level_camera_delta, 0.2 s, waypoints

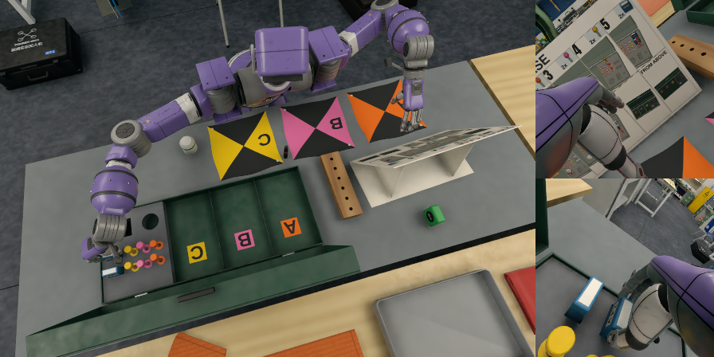R -529 947 127, 0 100 -1, -97 0 -25, 45, tips 15 16 124, 23 76 125, 6 76 125, -10 42 56. L 439 871 589, 0 100 0, -16 0 99, 96, tips 15 12 123, 21 -106 124, 4 -106 125, -13 -107 122. Base. Camera 1022, -2 93 38, 100 2 0

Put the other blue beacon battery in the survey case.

R500503501500500500507t500496500i500504500m500504500r500499500 L499500500 B500500500
